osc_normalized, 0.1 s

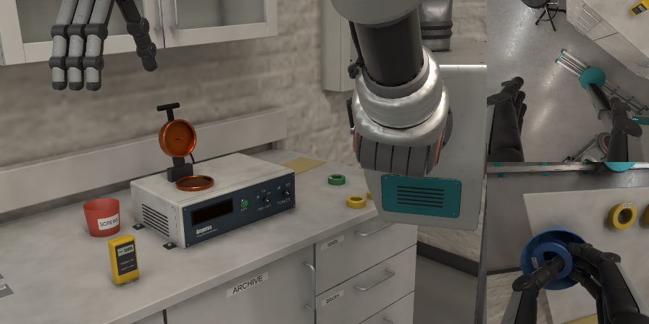R 218 -803 87, 7 12 -99, 48 87 14, 12, tips 0 -15 146, 23 8 144, 0 15 145, -23 6 144. L 383 453 568, 0 0 -100, 0 -100 0, 126, tips 0 76 145, 23 -74 147, 0 -74 147, -23 -74 147. Base. Camera -13 994 639, 38 -88 -29, -92 -38 -5

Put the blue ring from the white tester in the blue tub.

[0.000, 0.000, 0.000, 0.000, 0.000, 0.000, 0.82, 0.000, -0.106, 0.032, 0.000, 0.051, 0.017, 0.000, 0.066, 0.014, 0.000, 0.074, 0.034, 0.000, 0.000, 0.000, 0.000, 0.000, 0.000, -1.00, 0.000, 0.000, 0.000, 0.000, 0.000, 0.000, 0.000, 0.000, 0.000, 0.000, 0.000, 0.000, 0.000, 0.000, 0.000]
